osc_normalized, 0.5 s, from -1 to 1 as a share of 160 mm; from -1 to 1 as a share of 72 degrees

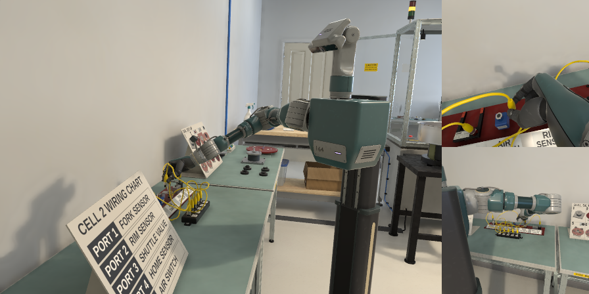R 427 -552 118, 70 27 -67, 36 -93 0, 0, tips 15 37 124, 16 59 125, 7 45 62, -10 43 55, -22 42 50. Base. Camera 1014 788 535, -53 -83 -18, -85 53 3

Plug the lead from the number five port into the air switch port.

[0.000, 0.000, 0.000, 0.000, 0.000, 0.000, 1.00, 0.000, 0.000, 0.000, 0.000, 0.000, 0.000, 0.000, 0.000, 0.000, 0.000, 0.000, 0.000, 0.000, 0.000, 0.000, 0.000, 0.000, 0.000]
